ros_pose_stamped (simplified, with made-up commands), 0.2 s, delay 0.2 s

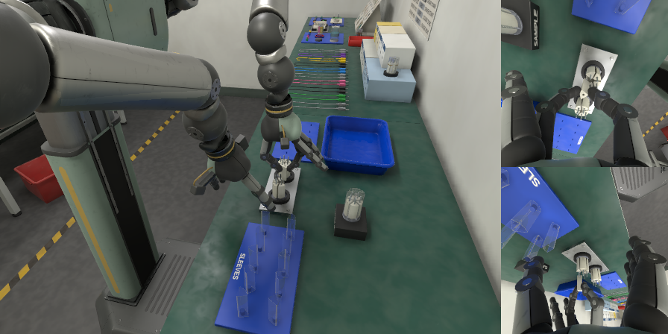R 398 -133 104, 17 33 -93, -89 46 0, 126, tips 0 -75 145, 23 74 147, 0 74 147, -23 74 147. L 474 -31 111, 10 2 -99, -98 -19 -10, 8, tips 0 14 144, 23 -94 137, 0 -12 146, -23 -90 139. Base. Camera 560 -671 568, -21 79 -58, 97 24 -3
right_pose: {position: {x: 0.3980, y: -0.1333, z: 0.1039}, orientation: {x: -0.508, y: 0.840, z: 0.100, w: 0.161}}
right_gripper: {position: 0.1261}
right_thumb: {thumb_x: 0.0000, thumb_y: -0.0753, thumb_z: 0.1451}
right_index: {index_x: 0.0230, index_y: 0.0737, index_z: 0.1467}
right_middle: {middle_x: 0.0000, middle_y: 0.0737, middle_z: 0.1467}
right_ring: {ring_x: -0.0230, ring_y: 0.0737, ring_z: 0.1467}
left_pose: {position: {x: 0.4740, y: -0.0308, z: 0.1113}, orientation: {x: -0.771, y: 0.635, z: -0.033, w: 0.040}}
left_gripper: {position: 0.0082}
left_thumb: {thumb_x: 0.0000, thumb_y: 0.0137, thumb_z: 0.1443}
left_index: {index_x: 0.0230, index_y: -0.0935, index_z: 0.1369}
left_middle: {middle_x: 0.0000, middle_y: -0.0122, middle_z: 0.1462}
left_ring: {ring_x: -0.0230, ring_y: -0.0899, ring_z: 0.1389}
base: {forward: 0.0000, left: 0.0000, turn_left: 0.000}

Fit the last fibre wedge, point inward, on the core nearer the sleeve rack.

right_pose: {position: {x: 0.3981, y: -0.1333, z: 0.1039}, orientation: {x: -0.508, y: 0.840, z: 0.100, w: 0.161}}
right_index: {index_x: 0.0230, index_y: 0.0736, index_z: 0.1468}
right_middle: {middle_x: 0.0000, middle_y: 0.0736, middle_z: 0.1468}
right_ring: {ring_x: -0.0230, ring_y: 0.0736, ring_z: 0.1468}
left_pose: {position: {x: 0.4743, y: -0.0320, z: 0.1023}, orientation: {x: -0.771, y: 0.635, z: -0.032, w: 0.040}}
left_gripper: {position: 0.0000}
left_thumb: {thumb_x: 0.0000, thumb_y: 0.0114, thumb_z: 0.1433}
left_index: {index_x: 0.0230, index_y: -0.0944, index_z: 0.1359}
left_middle: {middle_x: 0.0000, middle_y: -0.0082, middle_z: 0.1449}
left_ring: {ring_x: -0.0230, ring_y: -0.0903, ring_z: 0.1387}
base: {forward: 0.0000, left: 0.0000, turn_left: -0.001}
